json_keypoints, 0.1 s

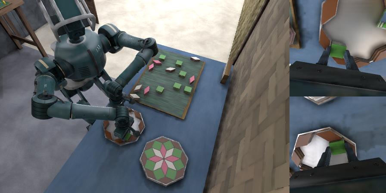R 519 -137 41, 0 0 -100, 25 -97 0, 41. L 388 -59 42, 0 0 -100, 25 -97 0, 41. Base. Camera 854 -358 902, -40 44 -80, 74 67 0
{"right": {"points": [519.1, -137.0, 161.0, 511.3, -107.7, 41.0, 526.5, -166.6, 41.1]}, "left": {"points": [388.3, -59.4, 161.7, 395.8, -88.8, 41.7, 380.8, -29.9, 41.7]}, "base": [0.0, 0.0, 0.000]}

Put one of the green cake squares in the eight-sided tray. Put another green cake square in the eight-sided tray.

{"right": {"points": [519.1, -137.0, 161.0, 509.7, -101.5, 41.0, 528.1, -172.9, 41.1]}, "left": {"points": [388.3, -59.4, 161.9, 397.4, -95.1, 41.9, 379.2, -23.6, 41.9]}}
